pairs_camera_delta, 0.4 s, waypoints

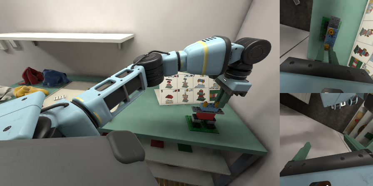R 270 239 -194, 0 84 55, -49 -47 73, 110. L 332 43 442, -1 84 55, 12 -54 83, 15. Base. Head 60 33. Camera 420, 0 -84 -55

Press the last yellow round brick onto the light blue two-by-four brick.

R: position x=+0 y=+0 z=+0 | L: position x=+0 y=+2 z=+2 grip=-15 | base forward=+0 left=+0 turn_left=+0.0
